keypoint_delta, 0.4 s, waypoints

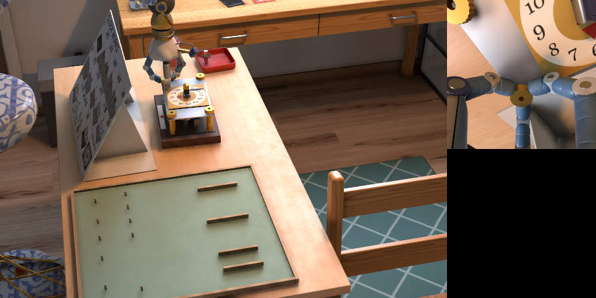R -180 1100 1811, -1 100 0, -77 0 -64, 18, tips 0 -15 131, 13 9 132, -15 11 133. Base. Camera 1183, -1 59 80, 100 2 0

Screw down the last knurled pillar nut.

R522499509490500489513501508t500510493i483490486m519485483 B500500500
